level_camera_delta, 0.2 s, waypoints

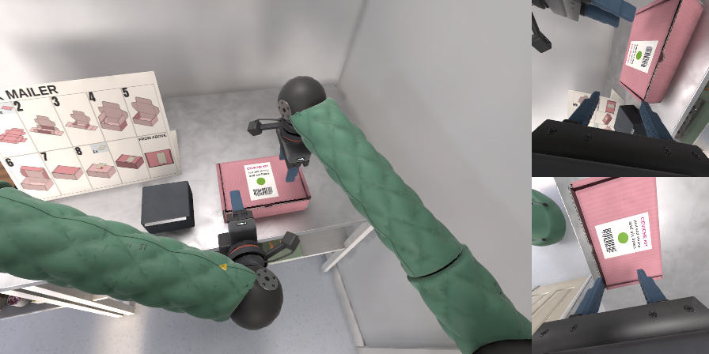R 85 525 375, 0 100 1, -21 -1 98, 58. L -32 514 246, -19 42 89, 9 91 -41, 70. Base. Camera 689, 5 84 55, 100 -6 0

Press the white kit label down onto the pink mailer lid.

R539475504500500500512 L500501501 B500500500
